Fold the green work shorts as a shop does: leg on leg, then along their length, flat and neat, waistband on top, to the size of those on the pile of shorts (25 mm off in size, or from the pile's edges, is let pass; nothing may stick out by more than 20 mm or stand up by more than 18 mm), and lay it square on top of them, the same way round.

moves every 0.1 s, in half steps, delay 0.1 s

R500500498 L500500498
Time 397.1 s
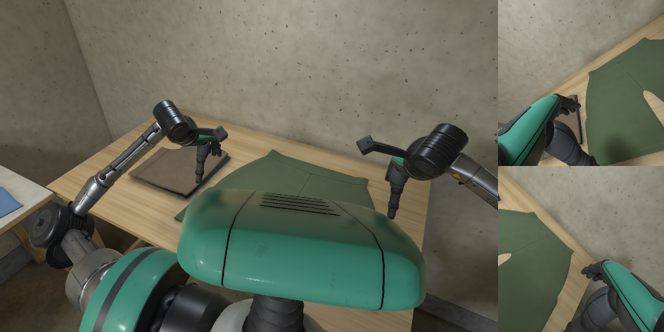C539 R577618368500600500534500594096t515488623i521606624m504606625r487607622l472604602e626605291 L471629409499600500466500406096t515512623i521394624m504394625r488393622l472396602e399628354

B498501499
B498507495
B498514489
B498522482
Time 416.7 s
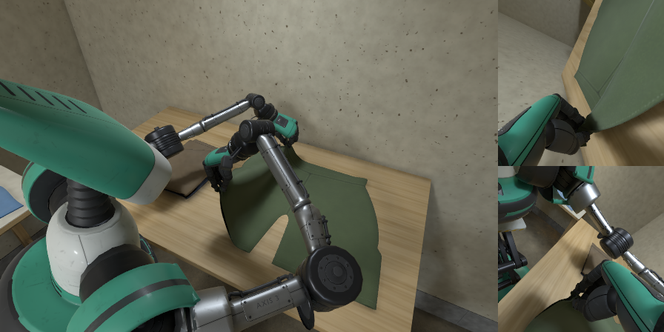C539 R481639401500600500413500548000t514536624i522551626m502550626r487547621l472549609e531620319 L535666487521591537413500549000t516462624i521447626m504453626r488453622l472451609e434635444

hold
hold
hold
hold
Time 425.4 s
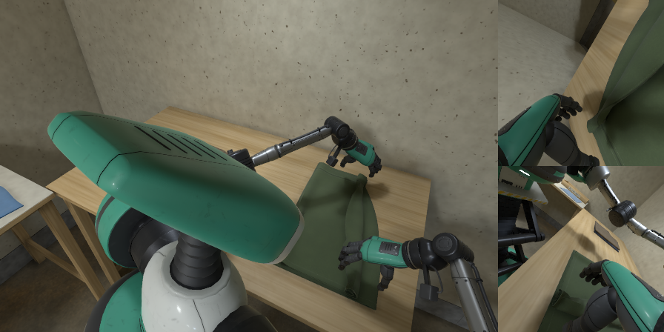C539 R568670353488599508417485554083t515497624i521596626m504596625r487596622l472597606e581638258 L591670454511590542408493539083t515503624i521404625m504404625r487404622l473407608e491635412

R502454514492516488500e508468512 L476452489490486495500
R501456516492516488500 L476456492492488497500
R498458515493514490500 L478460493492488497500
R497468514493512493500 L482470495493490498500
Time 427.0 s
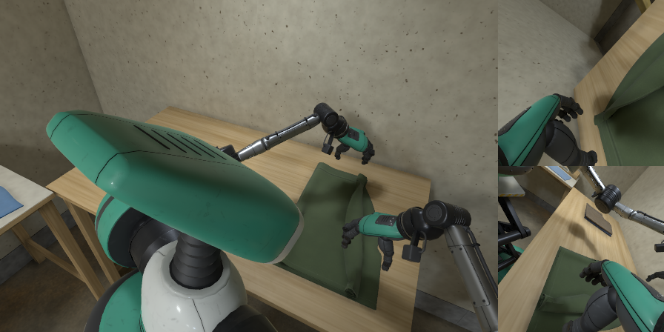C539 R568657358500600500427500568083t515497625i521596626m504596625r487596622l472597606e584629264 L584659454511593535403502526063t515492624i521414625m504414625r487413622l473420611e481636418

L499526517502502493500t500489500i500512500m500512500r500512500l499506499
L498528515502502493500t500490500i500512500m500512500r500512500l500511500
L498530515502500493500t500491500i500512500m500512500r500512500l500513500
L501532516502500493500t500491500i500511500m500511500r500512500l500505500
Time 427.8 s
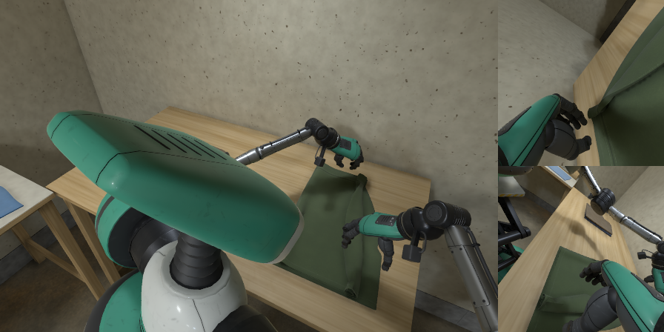C539 R568657358500600500427500568083t515497624i521596626m504596625r487596622l472597606e584629264 L584672460520591537404510526018t515471624i521438626m504437625r487437622l472435609e477642418

L504530507502500493500t501490497i500506498m500503499
L503528506t500499500i500501500m499500500
L503526503502500496500t500495499i500502499m500501500
L500522503502500496500t501491498i500504499m500502500
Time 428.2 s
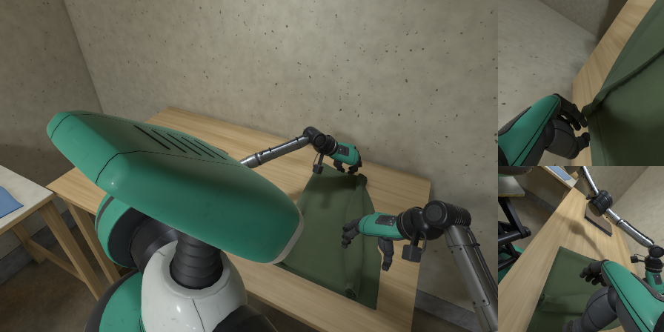C539 R568657358500600500427500568083t515497625i521596626m504596625r487596622l472597606e584629264 L585678461524590538405514527010t516466623i521441625m504439625r487438622l472436609e477646417

L500520503502500496500t499502501i500497501m500500501
L504514499m500499501
L512508492
L516506491t500503501
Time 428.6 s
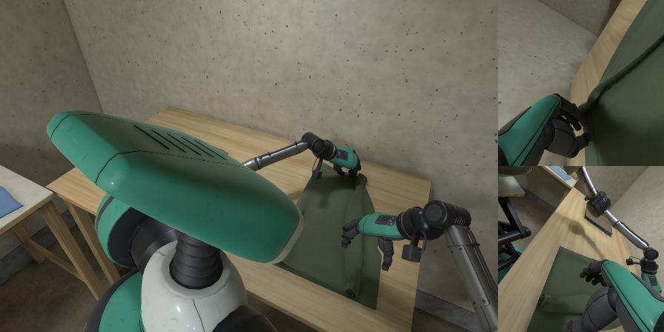C539 R568657358500600500427500568083t515497625i521596626m504596625r487596622l472597606e584629264 L586682461526589539405516527012t515466624i521439625m504439625r487438622l472436609e476648416

L517504489
L519502488
L520500487
L525500485
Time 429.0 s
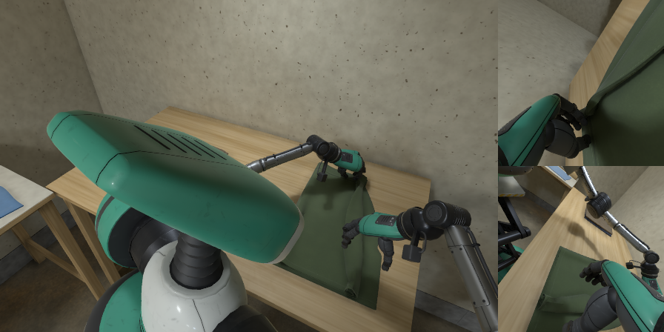C539 R568657358500600500427500568083t515497625i521596626m504596625r487596622l472597606e584629264 L590683459526589539405516527014t515468624i521438626m504439626r487438622l472436609e480648415

L525500485
L525500483
L525498483
L525500483
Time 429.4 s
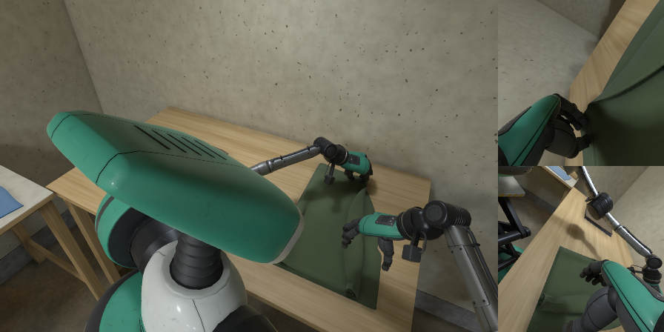C539 R568657358500600500427500568083t515497625i521596626m504596625r487596622l472597606e584629264 L595683456525589538405516526014t515468625i521438626m504439626r487438622l472436609e484646412

L525500483
L525498483
L523498481
L522500482
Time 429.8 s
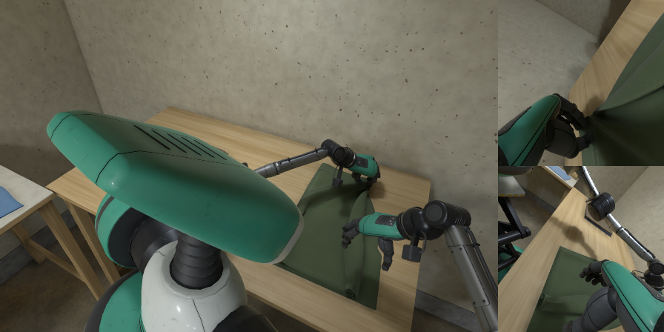C539 R568657358500600500427500568083t515497625i521596626m504596625r487596622l472597606e584629264 L601684452525589538405516526014t515468625i521439626m504439626r487438622l472436609e490645409

L519498482
L518498484
L516500485
L513500488
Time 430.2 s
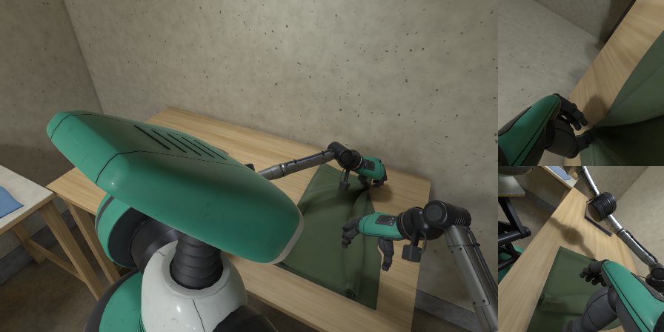C539 R568657358500600500427500568083t515497625i521596626m504596625r487596622l472597606e584629264 L604684449526589538405516527014t515468625i521438626m504439626r487438622l472436609e493643406

L510498488
L507498493
hold
hold
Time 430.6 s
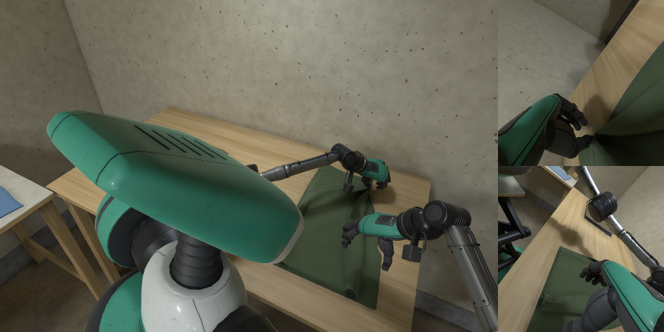C539 R568657358500600500427500568083t515497625i521596626m504596625r487596622l472597606e584629264 L607684447525589538405516526014t515468625i521438626m504439626r487438622l472436609e496642405

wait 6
L500488497
L499476496
L499468493
L498466491
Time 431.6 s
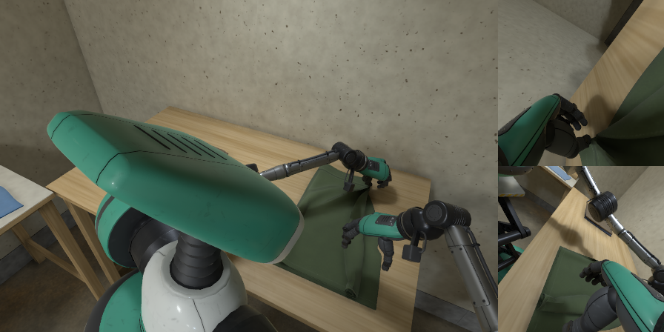C539 R569657358500600500427500568083t515497625i521596626m504596625r487596622l472597606e584629264 L607681446526589538405516527014t515468625i521438626m504439626r487438622l472436609e495642405

L498464489497498500500
L495466483493498498500
L492468477493498498500
L490472474493498498500
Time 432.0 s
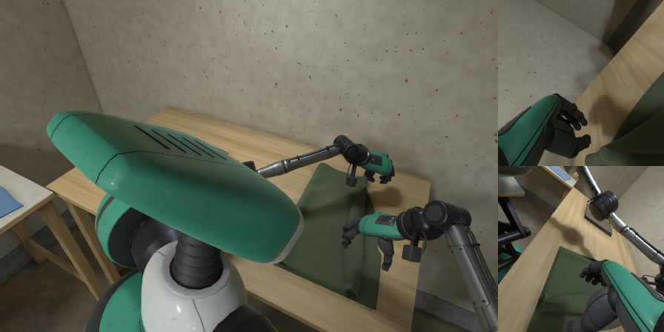C539 R569657358500600500427500568083t515497625i521596626m504596625r487596622l472597606e584629264 L607674444526589537405517525014t515468625i521438626m504439626r487438622l472436609e493641407

L490478474493498498500e482502513
L491484478e485502514
L493490487497500500500
hold
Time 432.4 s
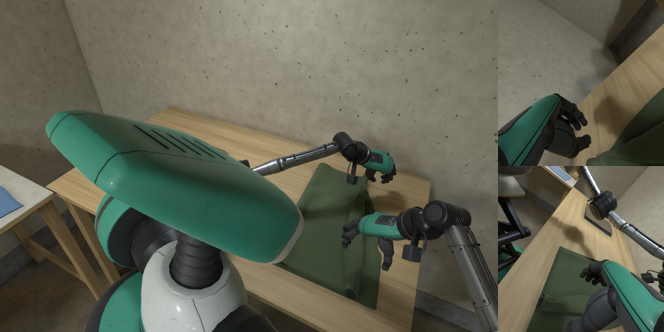C539 R568657358500600500427500568083t515497625i521596626m504596625r487596622l472597606e584629264 L605669439526590533405519523014t515468625i521438626m504439626r487438622l472436609e490642410

hold
hold
B500499501
B502496510
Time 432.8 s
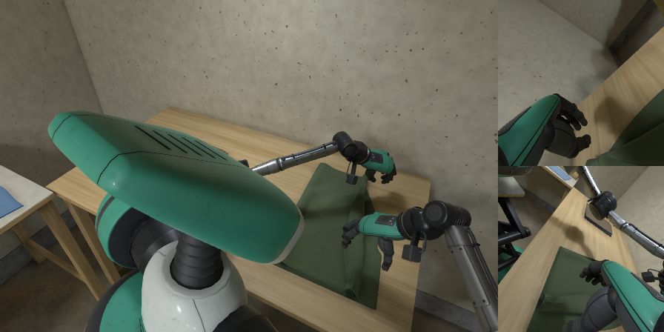C539 R568657358500600500427500568083t515497625i521596626m504596625r487596622l472597606e584629264 L604669438526591533405519523014t515468625i521438626m504439626r487438622l472436609e489643410

B505492527
B509488545
B511485556
B512483561
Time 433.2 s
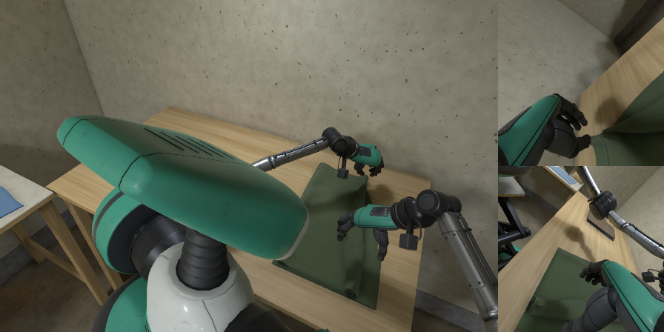C539 R567657366500600500421500561083t515497624i521596626m504596625r487596622l472597606e590629271 L595669449523591535403519514014t515468625i521438626m504439626r487438622l472436609e485643411

B511484560
B509486551
B506490535
L499498498 B503496516
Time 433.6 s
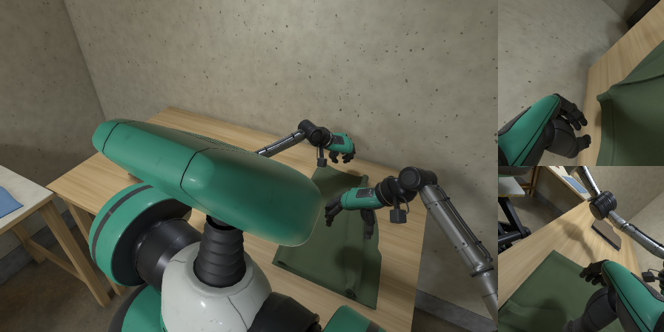C539 R563657379500600500412500548083t515497625i521596626m504596625r487596622l472597606e601629290 L578669466517591538402519499014t515468625i521438626m504439626r487438622l472436609e474643410

hold
hold
hold
hold
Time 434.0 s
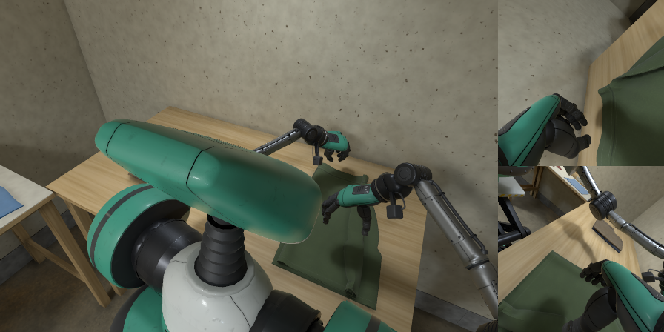C539 R562657380500600500411500546083t515497625i521596626m504596625r487596622l472597606e602629294 L575669467517591539402519497014t515468625i521438626m504439626r487438622l472436609e472643410

hold
hold
hold
Rt512486497i500490501m500488500r500488501l498497501
Rt512481495i501487501m499491501r499487501l497488504
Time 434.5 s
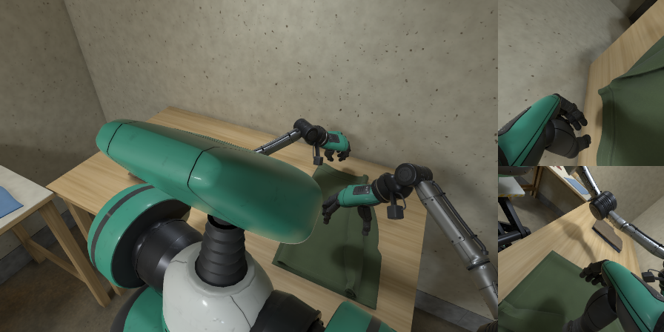C539 R562657380500600500411500546083t515497625i521596626m504596625r487596622l472597606e602629294 L576669467517591539402519497014t515468625i521438626m504439626r487438622l472436609e472643410

Rt512481493i502487501m498492502r497487500l497488504
Rt512485492i502490501m499493502r498488500l498488503
Rt512491494i501491501m500492501r499489500l499488502
Rt510495496i500490500m500490500r500490500l499488501
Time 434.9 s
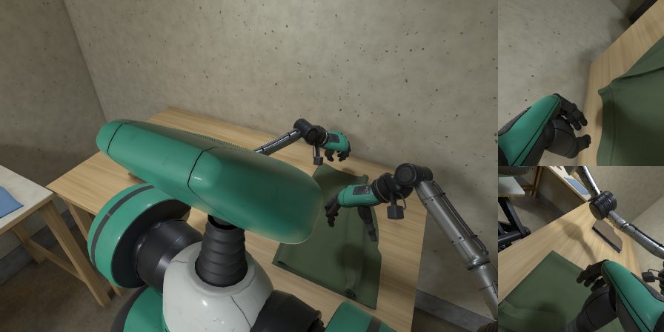C539 R562657380500600500411500546093t533473616i523579627m503583627r485578623l469582611e602629294 L576669467517591539402519497014t515468625i521438626m504439626r487438622l472436609e472643410

Rt512498496i499489499m500490499r501490499l500488501
Rt514498495i499489499m500490499r501490499l501488500
Rt513498495i499490499m501491499r501491499l503489499
Rt511500496i499491499m501491499r501491498l503491499
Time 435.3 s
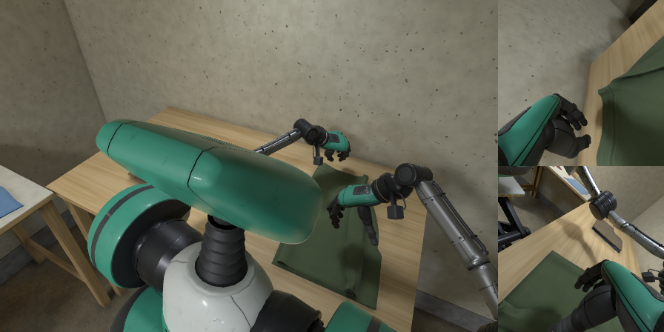C539 R562657380500600500411500546081t549472612i522566627m503570626r486565622l469566612e602629294 L576669467517591539402519497014t515468625i521438626m504439626r487438622l472436609e472643410

Rt513500495i499490498m501491499r502491498l503493498
Rt513499493i499490497m500491498r502491498l502495498
R501500502t513499492i499491497m500491497r501492498l502497498
R507500519499502498500t514498490m500491497l502497498 L499500498500502500500
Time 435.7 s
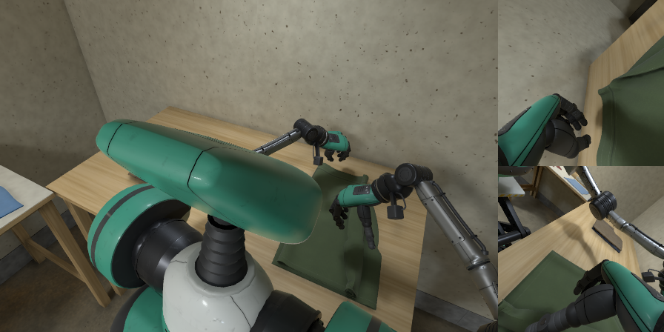C539 R562657380500600500411500546066t566475607i521553624m504559625r488554620l472557609e602629294 L576669467517591539402519497014t515468625i521438626m504439626r487438622l472436609e472643410

R516500535499506498500t512501492m501493498l502496498 L497500495498506501500
R520502548498508496500t510501493 L495502496499508503500
R523506553498508496500t510500492 L495504496499508503500
R523510558497508495500t509501493 L495504494499508503500
